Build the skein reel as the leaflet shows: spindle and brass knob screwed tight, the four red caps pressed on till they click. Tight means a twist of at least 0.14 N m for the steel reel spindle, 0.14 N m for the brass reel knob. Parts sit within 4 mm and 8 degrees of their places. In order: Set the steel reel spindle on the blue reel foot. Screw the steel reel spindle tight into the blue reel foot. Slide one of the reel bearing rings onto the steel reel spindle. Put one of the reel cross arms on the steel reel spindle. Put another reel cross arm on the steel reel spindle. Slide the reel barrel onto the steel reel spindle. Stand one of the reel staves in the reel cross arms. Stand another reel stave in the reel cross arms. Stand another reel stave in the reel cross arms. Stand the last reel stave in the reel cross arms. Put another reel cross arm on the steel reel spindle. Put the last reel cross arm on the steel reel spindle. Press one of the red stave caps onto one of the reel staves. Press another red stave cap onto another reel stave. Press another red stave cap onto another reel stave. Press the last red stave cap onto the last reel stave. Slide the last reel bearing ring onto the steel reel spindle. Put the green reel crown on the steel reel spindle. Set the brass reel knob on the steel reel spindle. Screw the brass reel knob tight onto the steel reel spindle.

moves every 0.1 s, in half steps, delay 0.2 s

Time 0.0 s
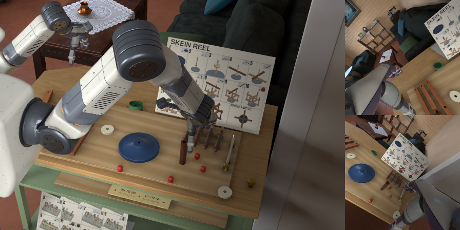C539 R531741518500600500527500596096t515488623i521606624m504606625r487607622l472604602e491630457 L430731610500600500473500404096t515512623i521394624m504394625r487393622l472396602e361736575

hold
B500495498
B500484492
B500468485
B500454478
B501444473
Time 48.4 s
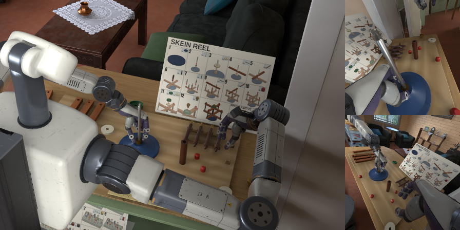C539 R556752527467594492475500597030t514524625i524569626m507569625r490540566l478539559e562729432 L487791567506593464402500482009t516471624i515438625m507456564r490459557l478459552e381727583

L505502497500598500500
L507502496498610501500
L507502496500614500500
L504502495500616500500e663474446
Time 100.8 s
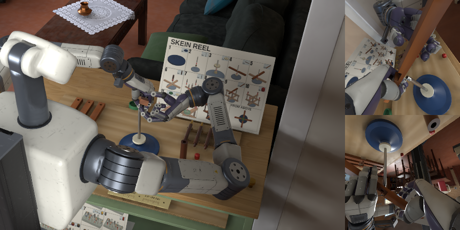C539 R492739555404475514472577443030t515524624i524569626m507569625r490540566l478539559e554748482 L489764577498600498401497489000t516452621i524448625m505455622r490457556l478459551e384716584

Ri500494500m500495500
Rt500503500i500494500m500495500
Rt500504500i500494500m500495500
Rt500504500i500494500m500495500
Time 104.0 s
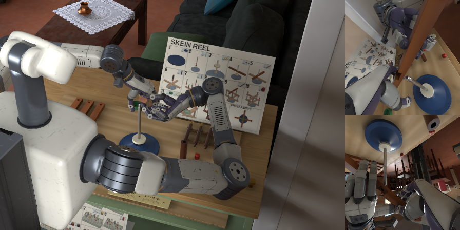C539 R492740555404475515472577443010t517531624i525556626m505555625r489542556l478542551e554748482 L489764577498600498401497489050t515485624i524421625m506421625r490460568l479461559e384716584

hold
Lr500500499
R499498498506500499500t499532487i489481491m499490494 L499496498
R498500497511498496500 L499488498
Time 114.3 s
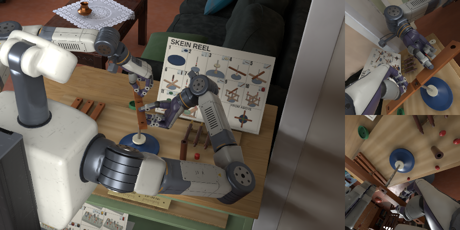C539 R490748550400506494506600499010t516530625i522556626m507555625r490543556l478542551e556746477 L487744575499600507400500493000t516454623i524446625m507447624r490460562l479460556e382705584

L497498499t501493497i499505498m499502499r500500499
R500498500 L495494499t500508501i501492500m500491501r500500502l500500502
R500494500 L493492499t499524503i501484501m500480502r500500504l500500503
R500490500 L493492499t499531502i500481500m500476501l500501503
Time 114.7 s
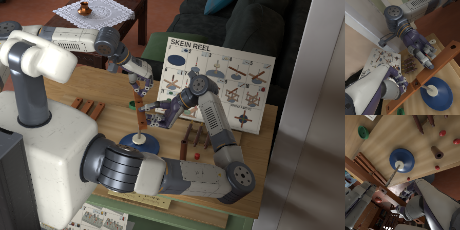C539 R490748551400506494506600499010t515530625i522556626m506555625r490543556l478542551e556746477 L487744575499600507400500493000t516454623i524446625m506447624r490460560l479460554e381704584

R499486498 L496494500i500483499m500482500l500500502
R499486498 L497494499i499488499r500500502l500500502
R500488496 L501496497l500500502
R500492491 L502498492497498499500i500498500r500500502
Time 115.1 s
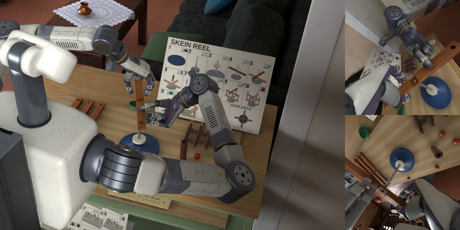C539 R490746550400506494506600499010t514530624i522556626m506555626r490543556l478542551e556745477 L485743575499600507400500493045t515483625i524425625m506422625r490460564l479461557e381704584

R498496485 L504500486l500500501
R501498481 L502500483495496499500
R501500481 L502502483493496499500
R501506486498500501500 L500504488493496499500
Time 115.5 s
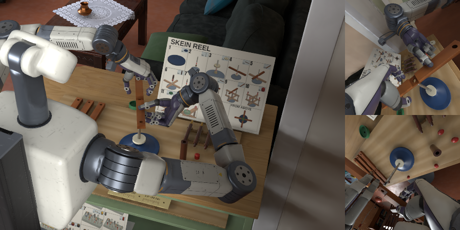C539 R490745548400506494506600499010t514530624i522556626m506555626r490543556l478542551e557745475 L486743573500600506400500492050t515486624i524421625m507421625r490460566l478461559e381704584

R500512491497500502500 L501508493494498501500
R500516496493498504500 L502512499496498500500
R502516499490498503500 L503516501496498500500t500497500i499501500m500501500
R503516501487498505500 L501516502t501492499i499504500m500504499r500500498l501500499
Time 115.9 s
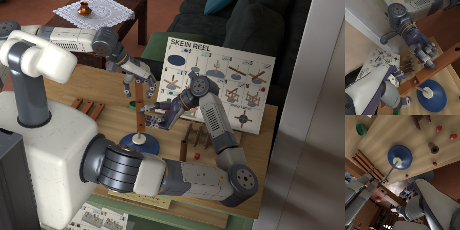C539 R490746546400505494505600498010t514530624i522555626m506555626r490543556l478542551e558745473 L486744571500600501401500490050t515486624i524421625m507421625r490460566l478461559e381705584

R501512502487500505500 L498514501t500497500i500501501m500501500r499500500l501500500
R500508500487498505500t506530488i496478489m499490495 L500510500t500493499i500504500m500504500r500500499l500500499
R499506498490498503500 L500506500t500503500i500499500m500500501r500500501l500500501
R500502500494500501500
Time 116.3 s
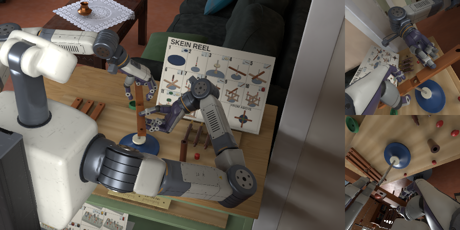C539 R490749546400501493502599489010t512531624i522555626m507557626r490543556l478542551e557746474 L486746571500600500401500489043t515481624i524423625m507423625r490460565l479461559e381707584

Ri494481490 Li500498500
hold
Rt508530489
hold
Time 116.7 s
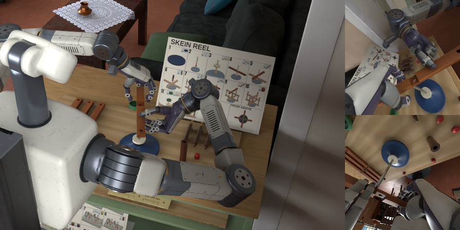C539 R490749546400500493501599485009t512530624i526553625m507557626r490543556l478542551e556746475 L486747571500600500401500489045t515483624i523423625m507423626r490460566l479461560e381707584

L505498497500506500500
Rt508531488i492482491m499489494 L510498497502510499500t500496500i500505500m500504499
L510498497502510499500m500504499
L504500500500506500500t500500501i500501500m500501500
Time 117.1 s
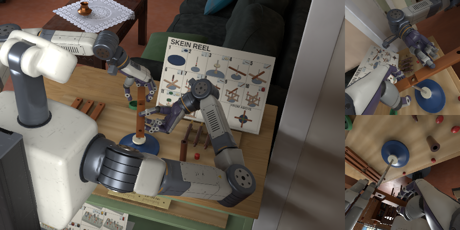C539 R490749546400500493501599485010t513530625i527553625m507557626r490543556l478542551e556746475 L487747571500600500400500491045t515483624i523423625m507423626r490460566l479461560e382707584

Lt500494500i500502500m500503500r500500499l500500499
L500500500t500498500i500501500m500501500r499500500l500501500
Rt509531488i494480490m499489495 Lt500493499i500504500m500503500r500500499l500500499
Lt500496500i500504500m500504500r500500501l500500501
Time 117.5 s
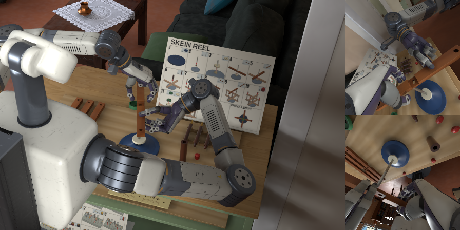C539 R490749546400500493501599486010t513530625i525553625m506557626r490543556l478542551e556746475 L488747571500600500400500495037t515478624i523427625m506427625r490460566l479461559e383708584

Li500504500
Lt500497500i500504500m500504500
Lt499497500i500504500m500504500
Lt499499500i500504500m500504500
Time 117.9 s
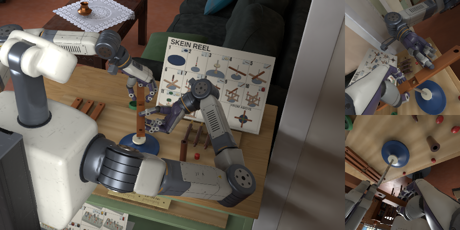C539 R490749546400500493501599486010t513530625i525553625m506557626r490543556l478542551e556746475 L488747570500600500400500495028t516474624i523431625m506431625r490460566l478461560e383708584

Lt500502500i500504500m500504500
Rt510531488 Lt500495499i500502500m500502500l501500499
Lt502482495i499506498m499506497r500500497l501500498
Lt503471490i498511496m499510495l501500497
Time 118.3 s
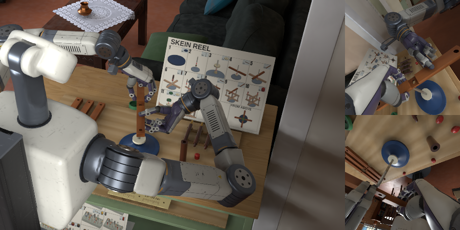C539 R490749546400500493501599486010t513530625i525553625m506557626r490543556l478542551e556746475 L488747570500600500400500495024t515475624i524435625m506435625r490460566l478461560e383708584

Lt503469488i498514495m499513494r500500497
Li498515495m500514494r500500497l501500497
Lr500500497
Lr500500497l500500498
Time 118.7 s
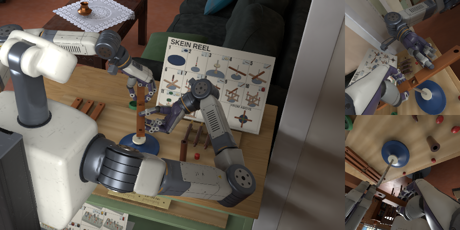C539 R490749546400500493501599486010t513530625i525553625m506557626r490543556l478542551e556746475 L488747570500600500400500495020t515471624i523435625m506435625r490460563l479461557e383708584

Lr500500497l500500498
Rt511531487i494479489
Lr500499497l500499498
hold
hold
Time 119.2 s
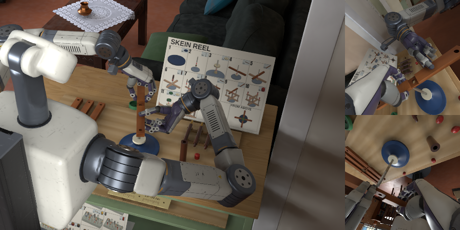C539 R490749546400500493501599486010t514530624i524554625m506557626r490543556l478542551e556746475 L488747570500600500400500495020t515471624i523436625m507435625r490460558l479460553e383708584

Rt506516495i497489495m500494497 Lr499499499l500499499
Rt499500500i501500500m500499500
Rt500498500i500502500m500502500
Rt500497500i500504500m500504500 Lr500498499l500499499
Rt501492499i501513499m500512499r500499502l500499501
Rt502488500i500518500m500515499r500500504l501498505
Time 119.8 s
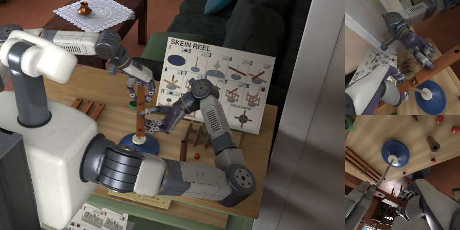C539 R490749546400500493501599486014t513528625i524556625m507558626r490543556l478542551e556746475 L488747570500600500400500495020t515470624i523436625m507435625r490459557l478459552e383708584

Rt501495500i500513500m500511499r500499504l500499504
Rt501500500r500498506l501498504
Rr500498505l501499504
Rr500499504l501499504
